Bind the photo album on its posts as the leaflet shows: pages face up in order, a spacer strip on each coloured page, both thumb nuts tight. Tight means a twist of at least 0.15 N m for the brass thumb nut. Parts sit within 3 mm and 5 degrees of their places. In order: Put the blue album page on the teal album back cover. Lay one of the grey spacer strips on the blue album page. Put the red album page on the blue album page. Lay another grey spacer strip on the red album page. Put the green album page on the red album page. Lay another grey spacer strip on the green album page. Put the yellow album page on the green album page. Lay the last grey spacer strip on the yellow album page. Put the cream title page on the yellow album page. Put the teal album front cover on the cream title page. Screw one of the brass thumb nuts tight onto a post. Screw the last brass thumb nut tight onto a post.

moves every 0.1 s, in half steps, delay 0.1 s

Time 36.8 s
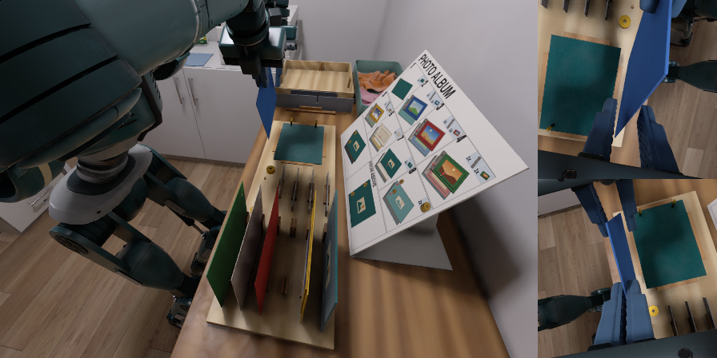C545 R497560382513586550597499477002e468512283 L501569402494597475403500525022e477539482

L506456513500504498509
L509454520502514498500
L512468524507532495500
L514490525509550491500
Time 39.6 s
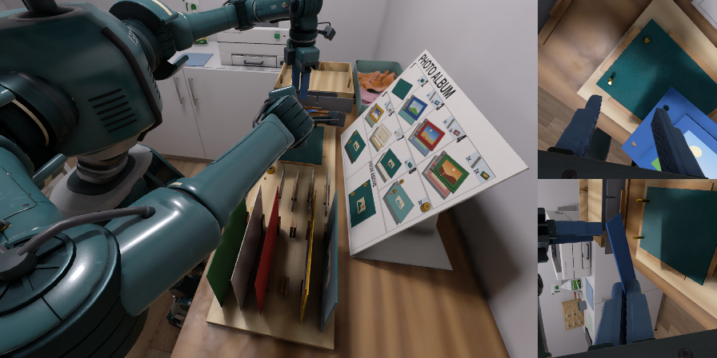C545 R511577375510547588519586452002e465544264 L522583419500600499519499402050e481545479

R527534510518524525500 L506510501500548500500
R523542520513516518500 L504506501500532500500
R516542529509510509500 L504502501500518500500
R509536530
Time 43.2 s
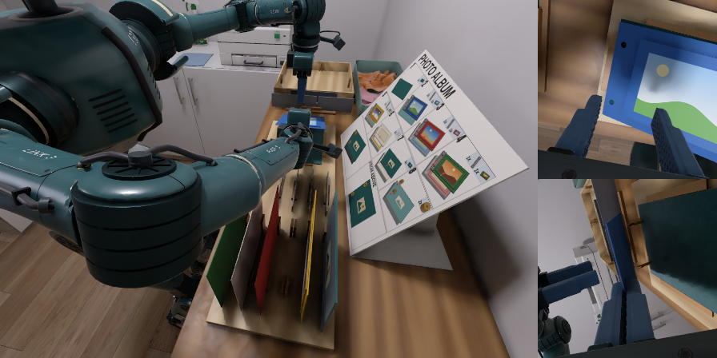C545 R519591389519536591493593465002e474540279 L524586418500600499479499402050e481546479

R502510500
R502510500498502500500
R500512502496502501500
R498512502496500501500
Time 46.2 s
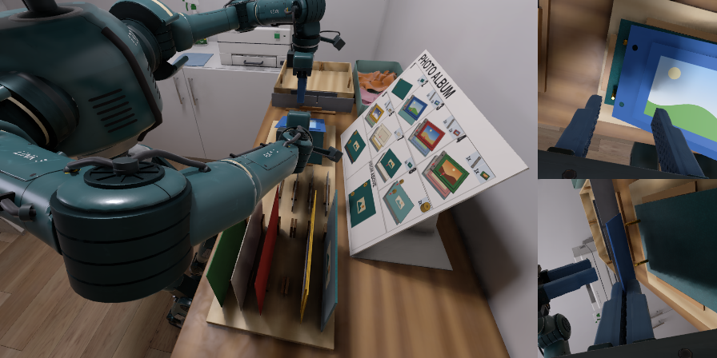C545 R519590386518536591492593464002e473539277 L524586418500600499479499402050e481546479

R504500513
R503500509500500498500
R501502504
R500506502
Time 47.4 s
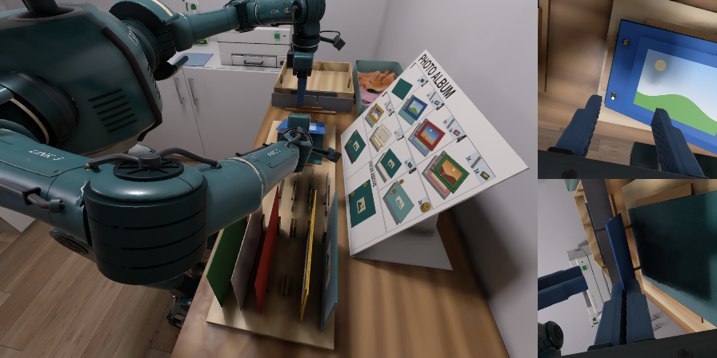C545 R520595389519538590492592463002e475542280 L524586418500600499479499402050e481546479

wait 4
R500500502
hold
hold
R500500502500500500522
hold
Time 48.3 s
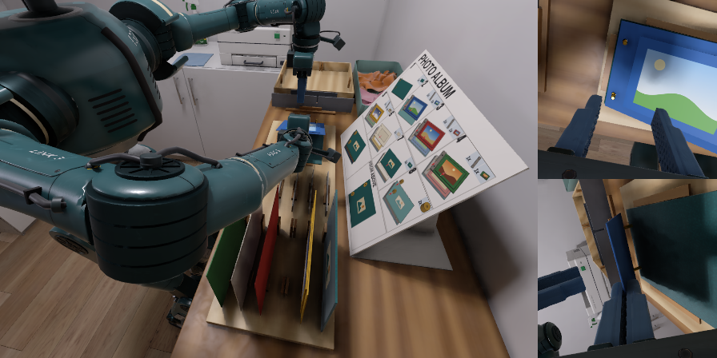C545 R520595389519539590492592462002e475542280 L524586418500600499479499402050e481546479

hold
hold
hold
hold
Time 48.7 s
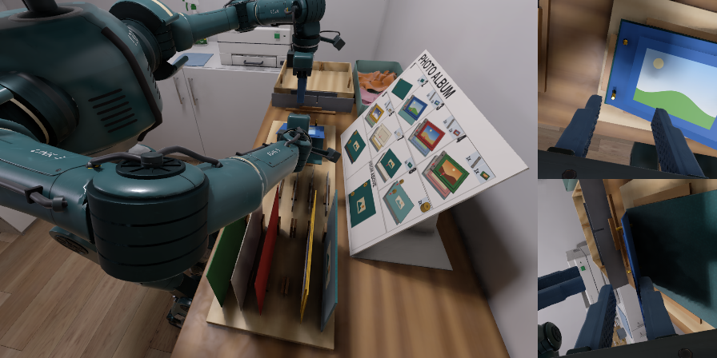C545 R520595390519539590492592462024e475542281 L524586418500600499479499402050e481546479

R502510500494500501514
R502528500483500503500
R500538498473500506525
R497536491468500507500
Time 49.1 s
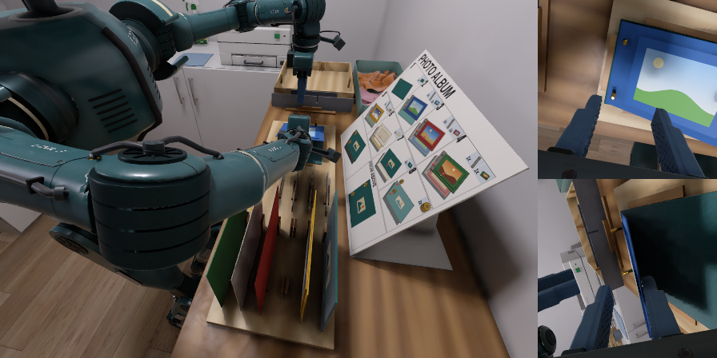C545 R520598389518544588491590457034e476539283 L524586418500600499479499402050e481546479

R496530487471500506500
R497524483475500504500
R497518481481500505500
R497510479485500504500
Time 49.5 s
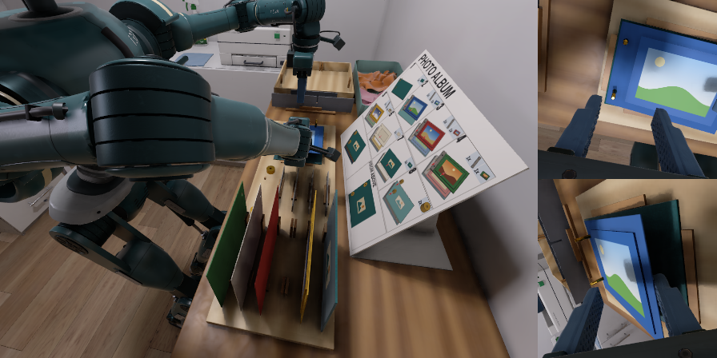C545 R519605387516561577488579440050e477526294 L524586418500600499479499402050e481546479

R495500479490500500500
R494488475
R490482474494494497494
R490476476485486492500
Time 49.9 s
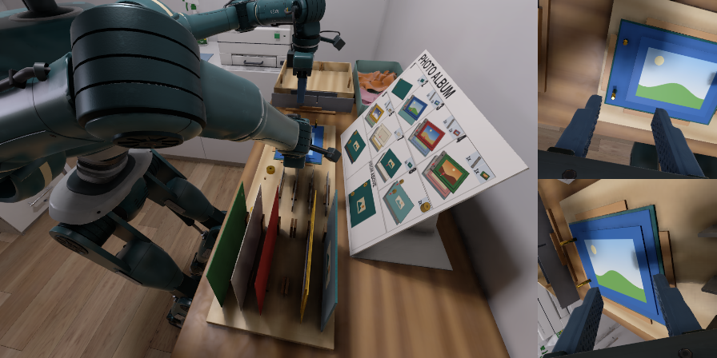C545 R518605382516567572487574434050e475520295 L524586418500600499479499402050e481546479

R485470479474476484487
R482462475467466479500
R480466473463458478493
R482476475463452478500
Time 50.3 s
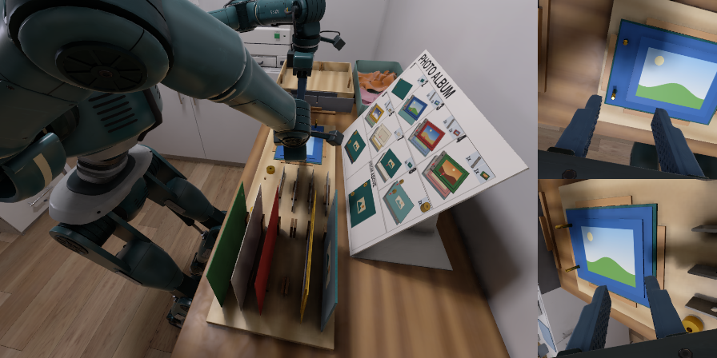C545 R515599377512577563506563422034e470507300 L524586419500600499479499402050e481546479

R485490481466446483500
R486502486468442485500e498496524
R486510488470440487496e511514510
R486512488469440489500e516522502
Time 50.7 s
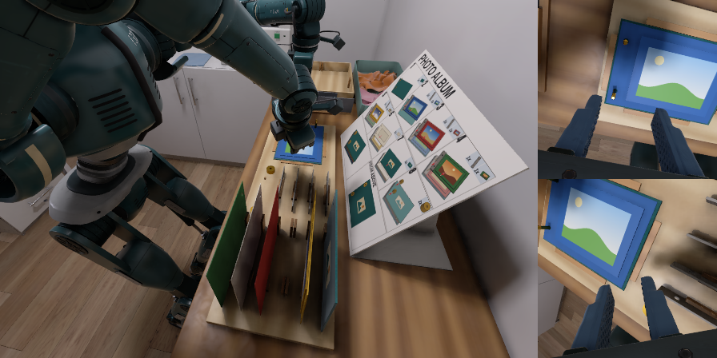C545 R512596372503590544545539419028e466500308 L524586419500600499479499402050e481546479

R488510488469442489500e516524502
R490510486472442487500e513520506
R492510487472442487495e513520508
R492508487472442487500e510516514
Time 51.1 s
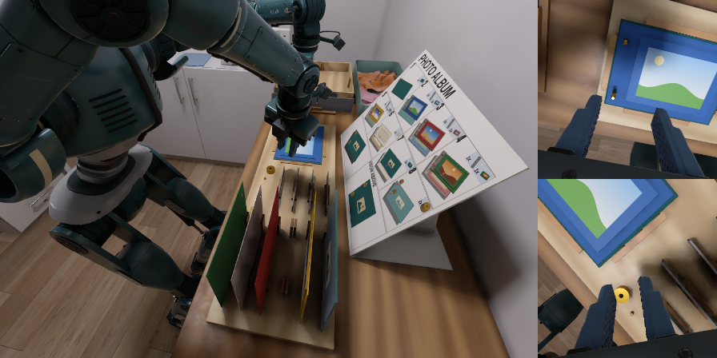C545 R509598369496597523578517440024e469504309 L524586418500600499479499402050e481546479

R494510489473448490500e508514515
R495510491479456491500e508514511
R497518493485470494500e509518506
R497530495492484497500e514526498
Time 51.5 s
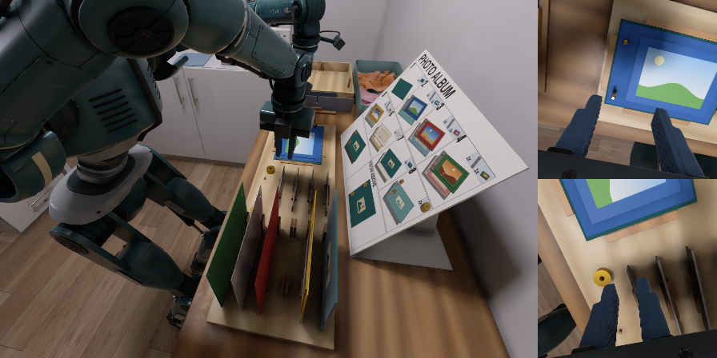C545 R508600367499600504596502473019e471508311 L524586419500600499479499402050e481546479

R498528498496494499503e513526496
R500514500
R500502502500500500496
R500500500
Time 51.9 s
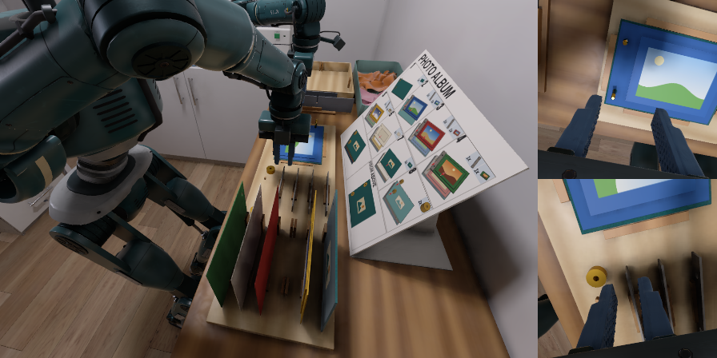C545 R508605366500600499598500480022e473512311 L524586418500600499479499402050e481546479

R500500500
hold
hold
R502516500
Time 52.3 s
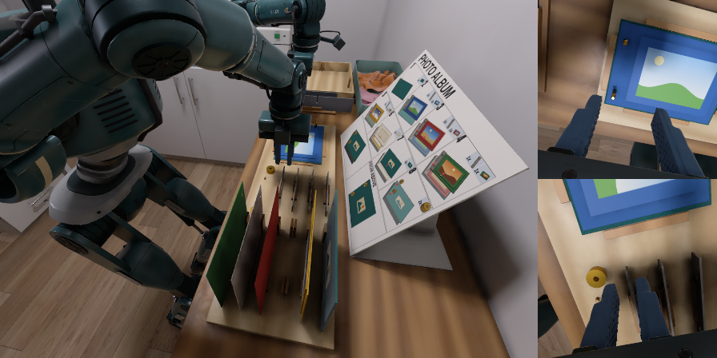C545 R508604366500600500598500480018e473512311 L524586418500600499479499402050e481546479

R502530500500502500500
R502540500e512528498
R500538500e515534492
R498524500e509524491
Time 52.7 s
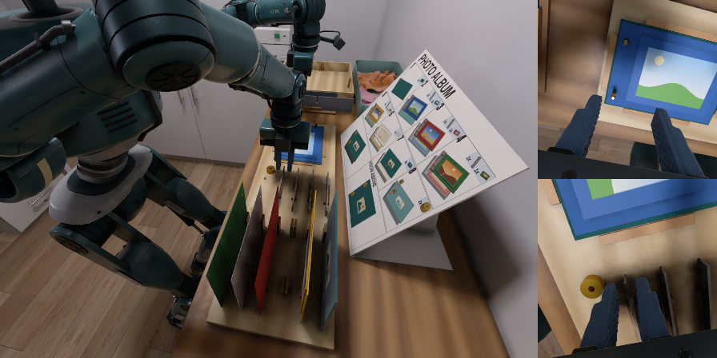C545 R508611366500600500598500479018e475516312 L524586418500600499479499402050e481546479

R500508500500500500482
R500500500
hold
hold
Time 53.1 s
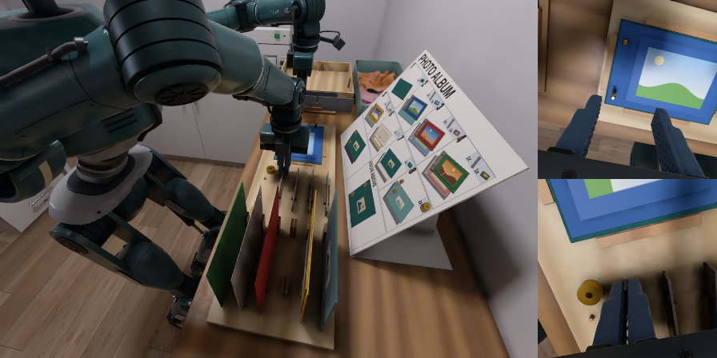C545 R508613366500600499598500479002e476519311 L524586418500600499479499402050e481546479

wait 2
R500498500
R500484500
R500468500502502500500
R502464500506510503500 L499500496498500502500
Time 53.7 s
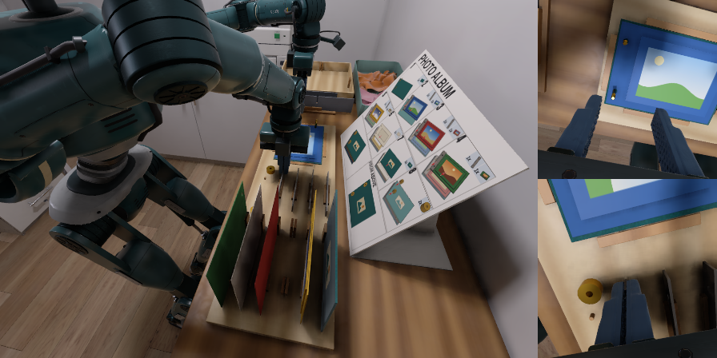C545 R508611366500600500598500479002e476518310 L524586418500600499479499402050e481546479

R502468498511522508500 L495500491494500501503
R506472499516536513500 L493498483489500502500
R506476501522546516500 L488496474485500504494
R508476503526552516500 L486494461481500503500
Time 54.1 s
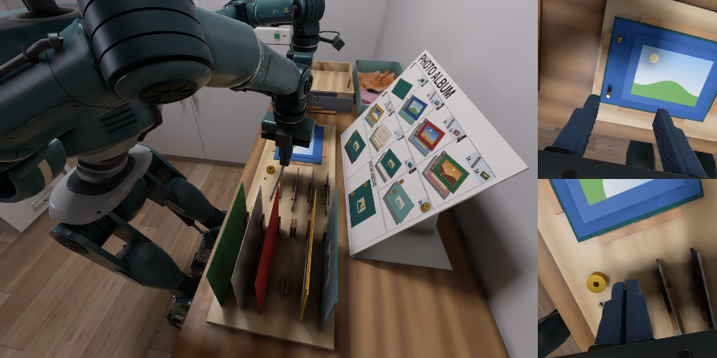C545 R509604366496600507593506465002e475516305 L523586417499600495479495402053e481546479

R510474504528556517500 L483494451477500504496
R512474502529556519500 L479492438469500505500
R512474504529556519500e491502454 L473490429465500507497
R514472504527556519500 L470488422460500508500
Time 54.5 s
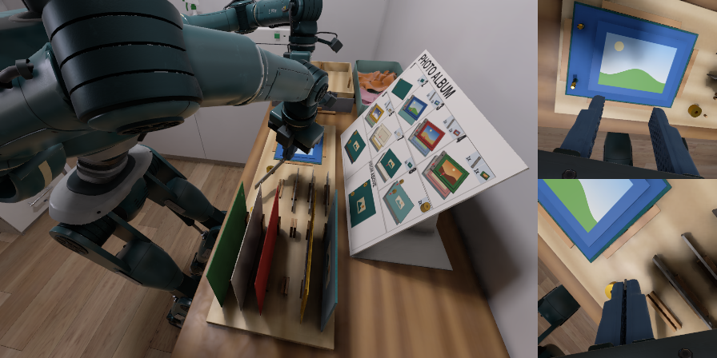C545 R510599367491595530571527435002e474518295 L519584406496598478479478405045e481548479

R515468504527556519500 L470488420458500510500
R520470503527556519500 L472490423460500510500
R520472503527556519500 L473490427462500508496e498512502
R518472501528556517500 L476492435467500507500
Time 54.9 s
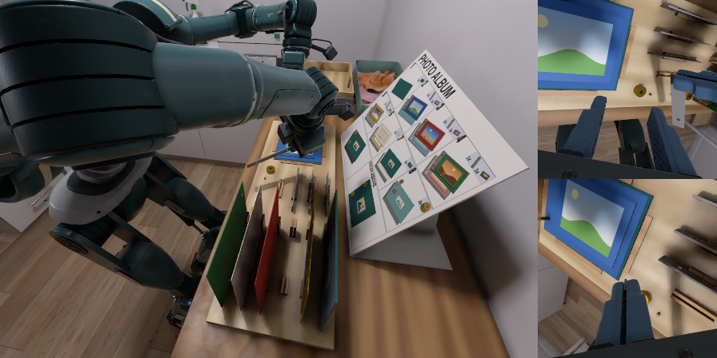C545 R514593368496586551535550420002e471518286 L513582390490587452482451415042e480551479

R516470499526552516500 L480492444471500506500
R514474498522544514500 L485494455477500504500
R514482498517536511500 L487494466483500503500
R510488500513524508500 L492494476488500502500
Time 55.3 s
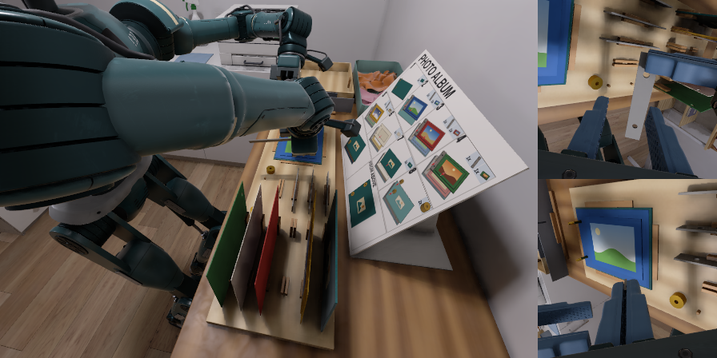C545 R517587368508575566498566425002e468517278 L509580378486574435484433427038e481554479

R508492499507514505500 L494496485492500501500
R504496501504508503500
hold
hold
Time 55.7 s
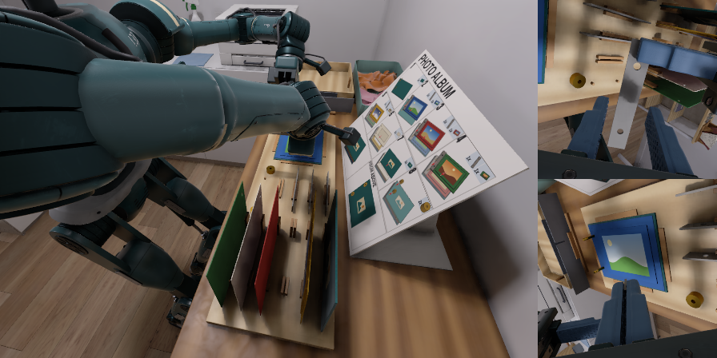C545 R519585368514571569485571431002e467516277 L507580374485570430485429432038e481555478

hold
L497510491
L495520483500502500500
L495522479
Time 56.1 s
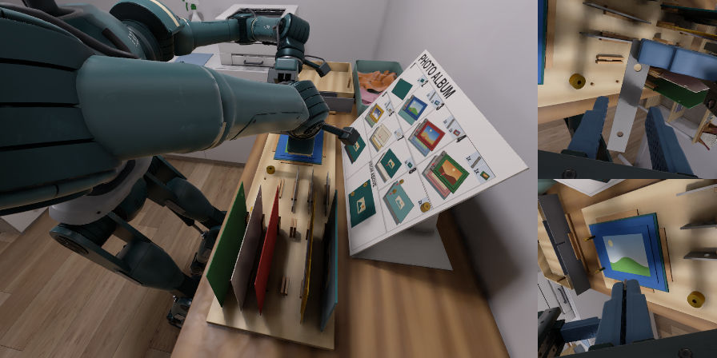C545 R519585368515571569485571431002e467516277 L507581373485570430485429432038e481555478

L497518481500500500473
L498512488
hold
hold
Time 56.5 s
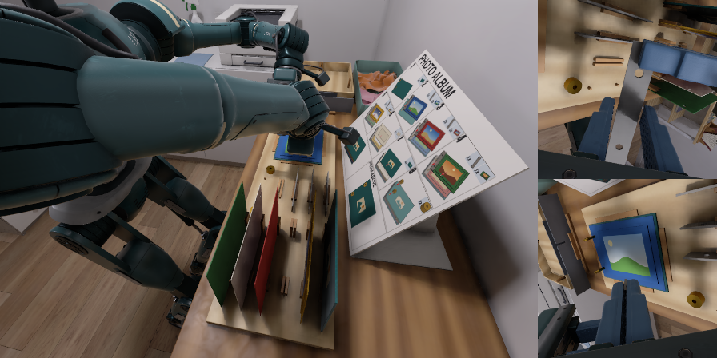C545 R519585368515571569485571431002e467516277 L506584370485570430484428432023e483557476

hold
hold
R498500498500500500515 L500500500
hold
R500500500
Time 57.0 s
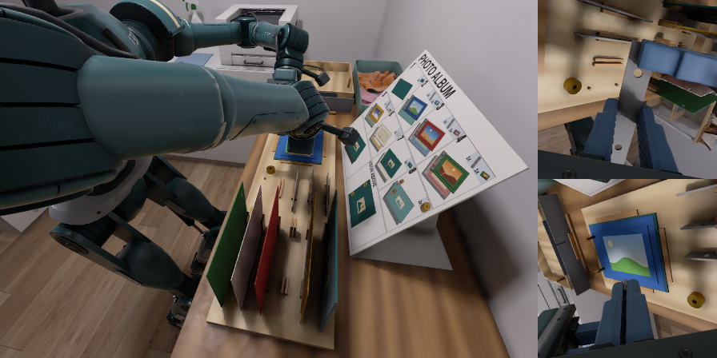C545 R519585368515571569485571431005e467516277 L506584370485570430484429432021e483557476

hold
R500498498
R498492488
R496480475
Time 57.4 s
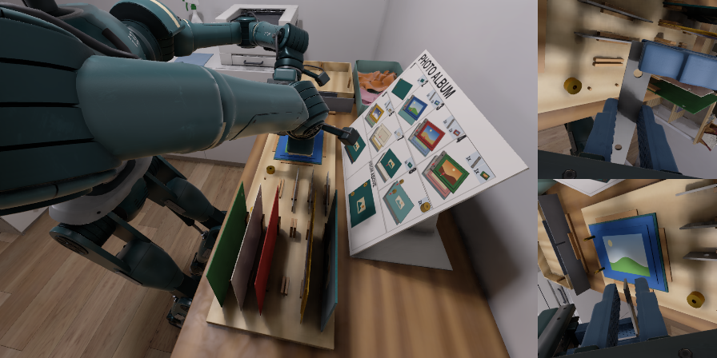C545 R519585368515571569485570431017e466516277 L506584370485570430484429432021e483557476

R491464454501496494500
R484454433502494484500 L500500502
R475464413507488469500 L503504509506500499500
R471476402509482455500 L509508520513500496500
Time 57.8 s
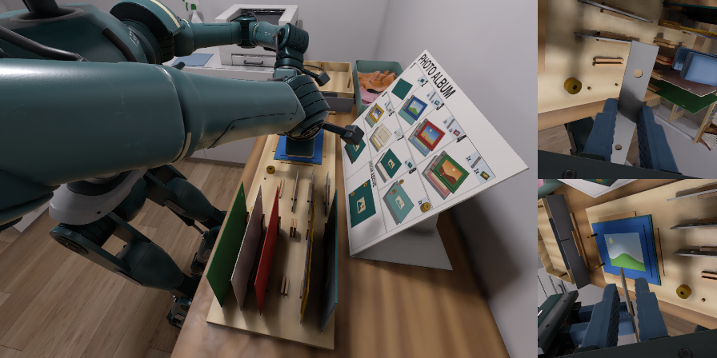C545 R517578359517570570490572431017e460514268 L506584370485570430484429432021e483557476

R470486394510478447500 L518516537523500496500
R471484390511476441500 L526524555531500495500
R469480392511476441500e388594413 L532526564535500493500
R466476393511476441500e385582435 L532524566538500492500
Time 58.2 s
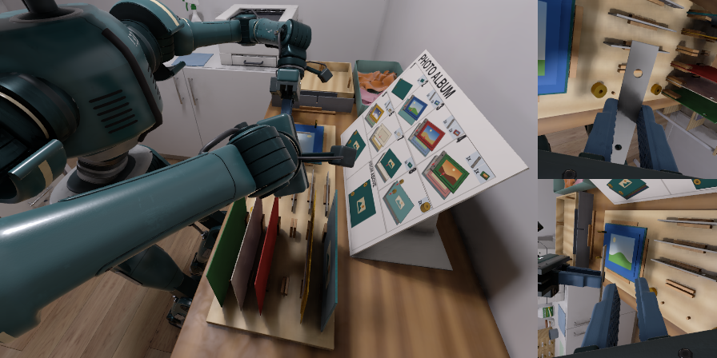C545 R511574337530555578528573438017e440528245 L510587378487580441482440422021e483555476

R466476395511476441500 L534522566538500492500
R467480391511476441500 L534522566538500492500
R467488387511476441500 L534524566538498492500
R465496387511476441500 L532524564538498492500
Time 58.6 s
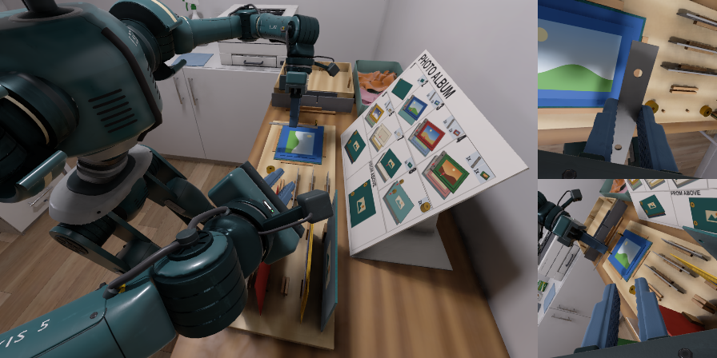C545 R504569314535535587566557451017e417544234 L517592391492593465479464409021e484552475

R464500385513476441500 L530522566538500492500
R466504385513476441500 L530520566535500493500e505486497
R471512390511478443500e502512500 L526526565527500494500
R479524404510480449500e524512502 L523530560517500497500
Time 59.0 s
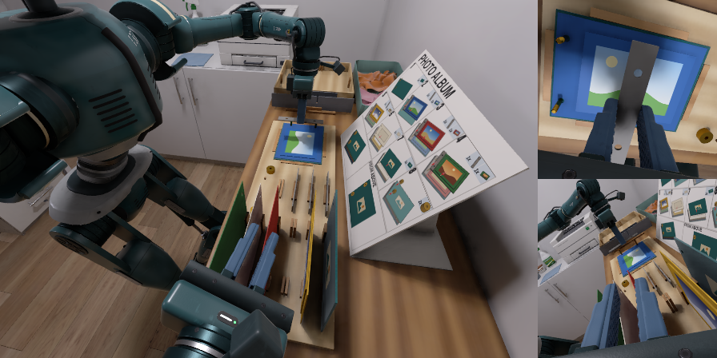C545 R496569290530513595591526468017e405549233 L523597405498600491479490403021e485550474

R489554440508484465500 L514528551508500499500
R498580475505490481500 L506524537
R500574498 L503514521
R499550506
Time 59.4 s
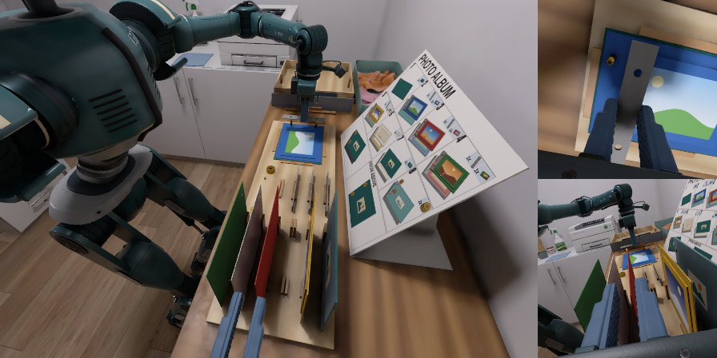C545 R493579276522501598598501478017e411553234 L527603416499600499479499402021e482550477

R499524506
hold
R500502500
hold
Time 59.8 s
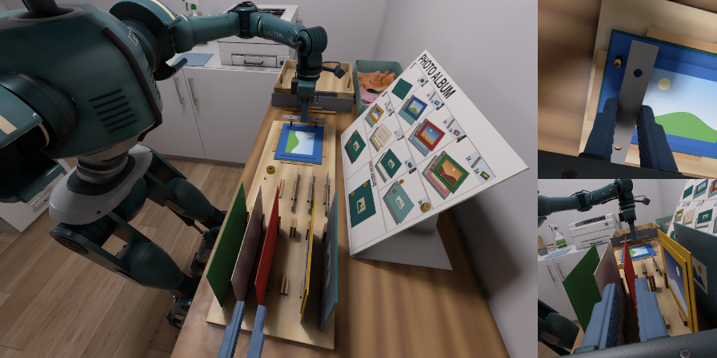C545 R493586277521500598598500479017e413555234 L527603417499600499479499402021e482550478

hold
hold
hold
R502500498
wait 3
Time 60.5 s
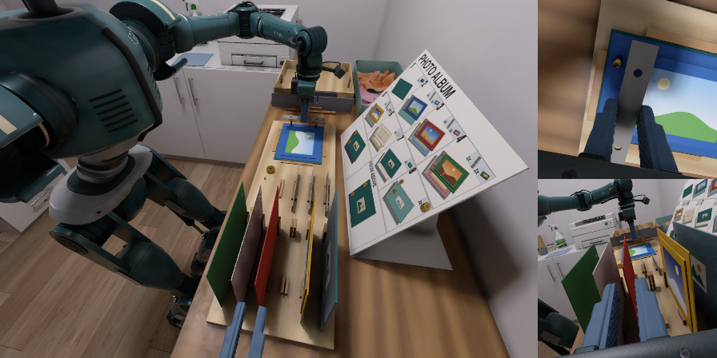C545 R493586277521500598598500479017e413555234 L527603417499600499479499402021e482550478

R499504504 L499502508
R499512508 L499504516500498500500
R502520512 L501504520
R503526517 L503506519
R505530519500500498500 L504506515
